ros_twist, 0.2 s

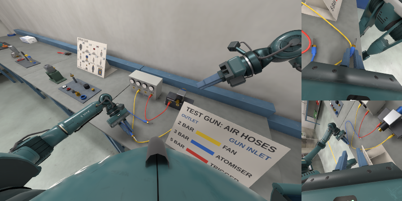R 416 -174 334, 11 72 -69, 53 -63 -57, 29. L 352 129 61, -49 -61 -62, -80 60 4, 12. Base. Head 3 47. Camera 109 4 572, 68 3 -73, 5 -100 0

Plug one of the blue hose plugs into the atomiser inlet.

right_twist: {linear: {x: 0.000, y: 0.000, z: 0.000}, angular: {x: 0.00, y: 0.00, z: 0.00}}
right_gripper: {position: 0.029}
left_twist: {linear: {x: 0.026, y: -0.040, z: 0.060}, angular: {x: 0.15, y: 0.17, z: 0.66}}
left_gripper: {position: 0.000}
cmd_vel: {linear: {x: 0.000, y: 0.000}, angular: {z: 0.00}}
head: {pan: 0.00, tilt: 0.00}
